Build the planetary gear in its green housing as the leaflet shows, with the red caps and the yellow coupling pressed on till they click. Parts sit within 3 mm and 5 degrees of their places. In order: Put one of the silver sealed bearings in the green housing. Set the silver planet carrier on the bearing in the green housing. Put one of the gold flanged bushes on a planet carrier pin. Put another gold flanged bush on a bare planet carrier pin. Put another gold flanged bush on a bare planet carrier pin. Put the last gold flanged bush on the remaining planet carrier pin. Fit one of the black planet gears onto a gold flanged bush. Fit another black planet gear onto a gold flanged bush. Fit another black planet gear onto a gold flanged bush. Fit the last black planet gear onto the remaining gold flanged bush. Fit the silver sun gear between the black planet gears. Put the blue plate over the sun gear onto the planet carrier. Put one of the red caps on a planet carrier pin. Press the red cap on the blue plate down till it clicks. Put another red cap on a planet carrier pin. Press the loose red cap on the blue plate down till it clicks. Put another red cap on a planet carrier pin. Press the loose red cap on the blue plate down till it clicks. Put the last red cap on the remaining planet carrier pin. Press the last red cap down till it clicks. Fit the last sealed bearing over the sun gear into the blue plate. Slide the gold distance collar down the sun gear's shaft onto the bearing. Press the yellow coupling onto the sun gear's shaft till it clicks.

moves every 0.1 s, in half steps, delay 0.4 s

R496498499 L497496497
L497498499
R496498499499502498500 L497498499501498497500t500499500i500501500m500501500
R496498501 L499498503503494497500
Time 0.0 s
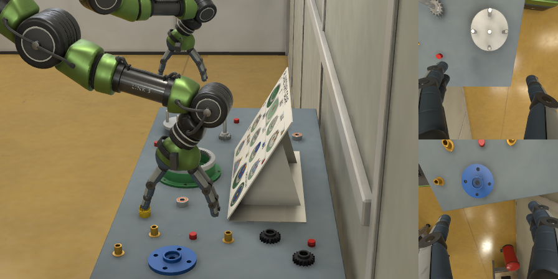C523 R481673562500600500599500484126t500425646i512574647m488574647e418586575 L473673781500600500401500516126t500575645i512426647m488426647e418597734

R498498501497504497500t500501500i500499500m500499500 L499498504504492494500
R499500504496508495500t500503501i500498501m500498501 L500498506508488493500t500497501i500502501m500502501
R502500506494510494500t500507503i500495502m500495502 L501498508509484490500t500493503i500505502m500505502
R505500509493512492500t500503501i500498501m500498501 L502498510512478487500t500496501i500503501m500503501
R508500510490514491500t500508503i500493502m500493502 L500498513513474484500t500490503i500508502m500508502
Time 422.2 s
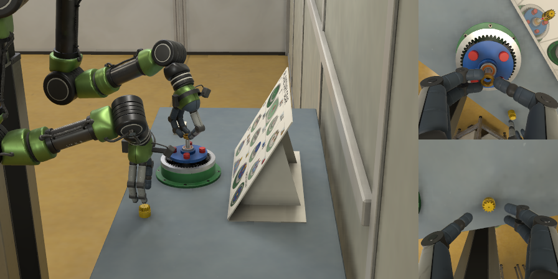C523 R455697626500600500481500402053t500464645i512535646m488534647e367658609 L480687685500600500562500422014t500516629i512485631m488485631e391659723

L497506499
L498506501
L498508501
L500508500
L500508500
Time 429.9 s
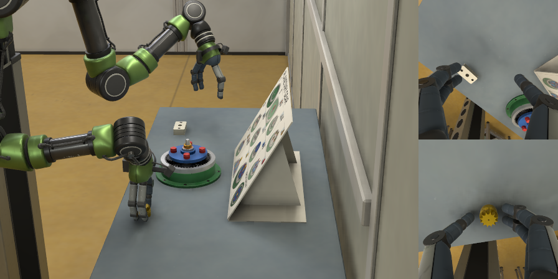C523 R454710626500600500481500402046t500468645i512531647m488531647e365658609 L495679761500600500563500422090t500554646i512447647m488447647e421659728

Rt500505500i500494500m500495500
Rt500505500i500494500m500495500
Rt500505500i500494500m500495500
Rt500499500i500499499m500495500
Rt500499500m500495500
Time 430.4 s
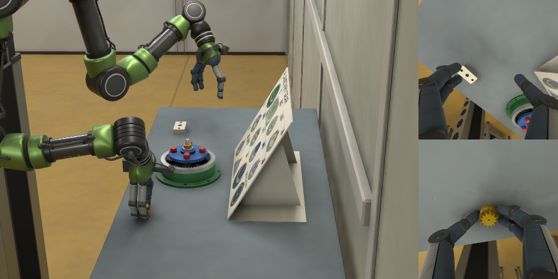C523 R454710626500600500481500402029t500476645i512522647m488523647e365658609 L495679761500600500563500422090t500554646i512447647m488447647e421659728

Rt500501500i500497499m500499500
Rt500508498i500494499m500498499
Rt500512496i500491498m500495498
Ri500491497
Ri500490497m500494498
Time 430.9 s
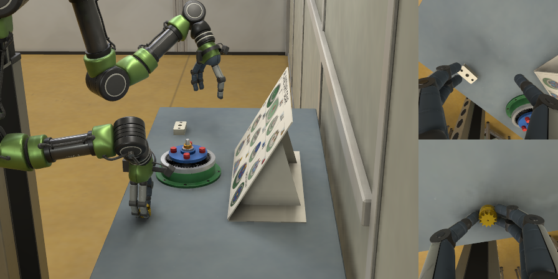C523 R454710626500600500481500402024t500477646i512519647m488517647e365658609 L495679761500600500563500422090t500554646i512447647m488447647e421659728

Rm500493498
Rt500510497m500493497
hold
R497498499i500489497
R498490501m500493498
R499482503t500511496i500488496
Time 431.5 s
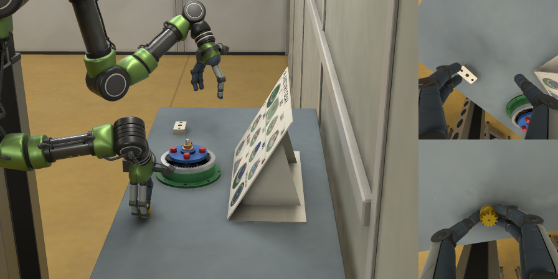C523 R454710626500600500481500402021t500480645i512519647m488517647e365658609 L495679761500600500563500422090t500554646i512447647m488447647e421659728

R502468506m500492498
R503454508m500492497
R505444515
R508440521
R511440530t500512496i500487496m500492497
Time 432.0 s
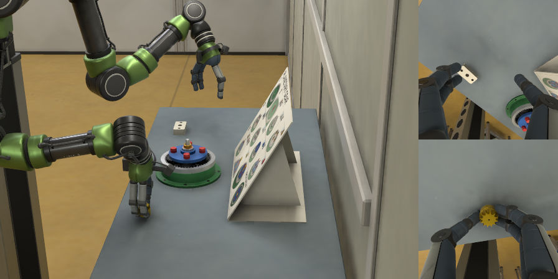C523 R454708627500600500481500402021t500480645i512519647m488517646e365658609 L495679761500600500563500422090t500554646i512447647m488447647e421659728

R514444538498498501500
R516450545m500491497
R520456550
R522460556500496500500
R525462563500496500500
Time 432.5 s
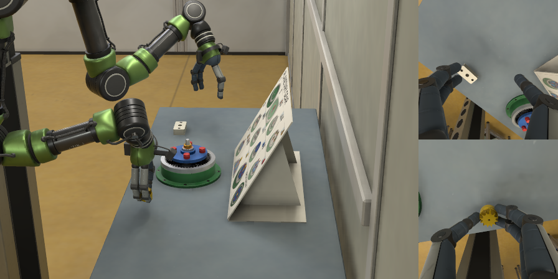C523 R456698630500600500481500402021t500480645i512519647m488517646e369659607 L495679761500600500563500422090t500554646i512447647m488447647e421659728

R528460571500496500500
R530458576499496503500
R530458576499496503500
R530460576498496501500
R530462576500496500500
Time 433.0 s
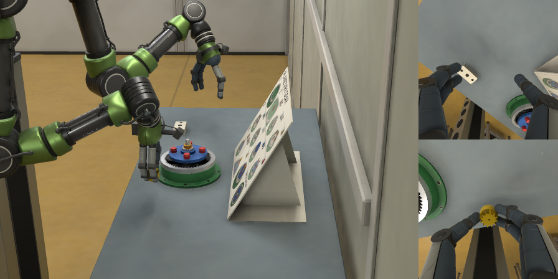C523 R460690640500600498483498402021t500480645i512519647m488517646e377660606 L495679761500600500563500422090t500554646i512447647m488447647e421659728

R531466578500496500500
R533474579
R533480579
R533488578500498500500
R530492572
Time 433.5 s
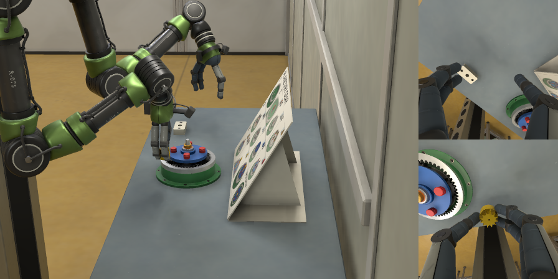C523 R467682656499600497486497401021t500480645i512519647m488517646e394661611 L495679761500600500563500422090t500554646i512447647m488447647e421659728

R526496565 L497498499
R523496558500500500500
R520498548
R518498543 L497498499
R516500537
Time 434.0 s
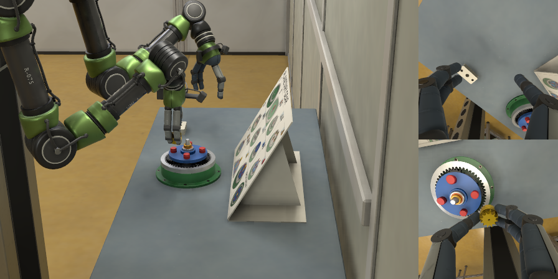C523 R474679671498600496487496401021t500480645i512519647m488517646e404659617 L495679761500600500563500422090t500554646i512447647m488447647e421659728

R515502535
R513508529500500500500
R508512523
R503518514
R500516506
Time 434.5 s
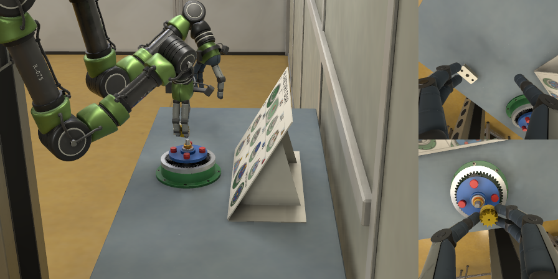C523 R479679681498600496487496401021t500480645i512519647m488517646e412657624 L495679761500600500563500422090t500554646i512447647m488447647e421659728

hold
R499506498
hold
hold
hold
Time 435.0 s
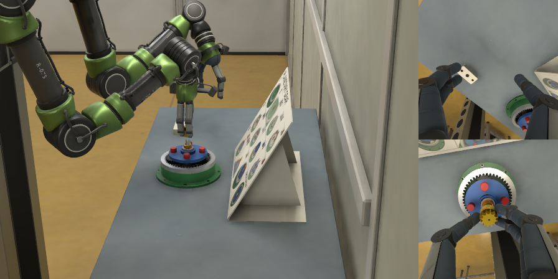C523 R480682685498600496487495401021t500480645i512519647m488517646e413657625 L495679761500600500563500422090t500554646i512447647m488447647e421659728

hold
R497498497501500497500
Ri500486495
R497500497
R497500497501500497500
R497502497
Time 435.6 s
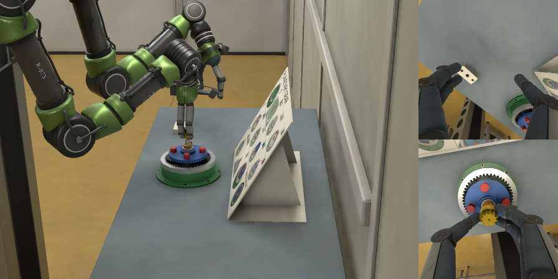C523 R481682685498600496487496401021t500480645i512519647m488517646e413657625 L495679761500600500563500422090t500554646i512447647m488447647e421659728

R496502499501500497500
R496502499501500497500
R496504499
R497504499
R497508499
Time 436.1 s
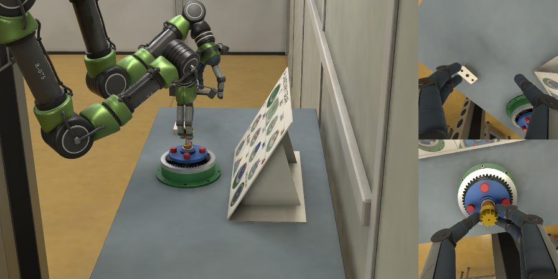C523 R480683685499600497487497401021t500480645i512519647m488517646e412657624 L495679761500600500563500422090t500554646i512447647m488447647e421659728

R499508498
R499510498
R499508498
R497508499
R497508497
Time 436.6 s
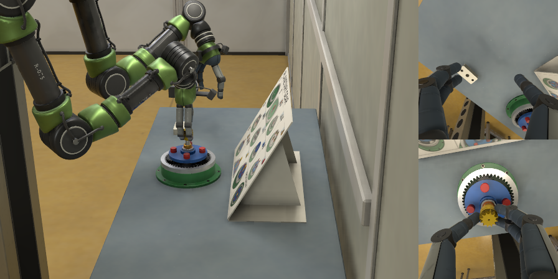C523 R480684685500600497487497401021t500480645i512519647m488517646e411657624 L495679761500600500563500422090t500554646i512447647m488447647e421659728

R497510497
R497512497
hold
hold
hold
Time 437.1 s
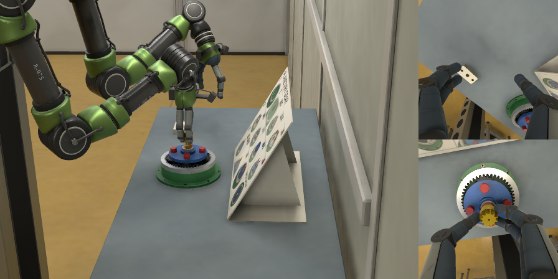C523 R480685685500600497487497401021t500480645i512519647m488517646e410657623 L495679761500600500563500422090t500554646i512447647m488447647e421659728

R499508498t500515495i500484494m500489496
Rt500524490i500477490m500482493
R499510498t500529486i500473487m500478490
R499512498
R499512498
R499514498
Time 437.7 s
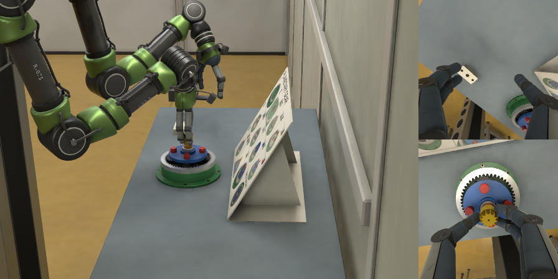C523 R480686685500600497487497401020t500480645i512518647m488516646e410658623 L495679761500600500563500422090t500554646i512447647m488447647e421659728

R499514498
R499516498
hold
hold
hold
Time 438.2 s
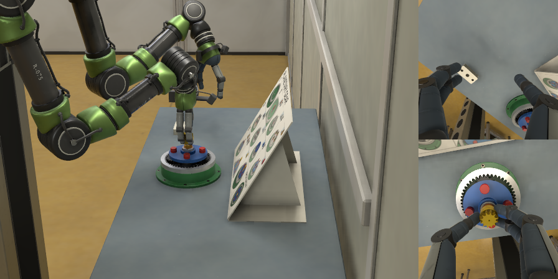C523 R480687685500600497487497401019t500481644i512518646m488516645e410657623 L495679761500600500563500422090t500554646i512447647m488447647e421659728

R499512496
R499514496
hold
R497516497
R499516496
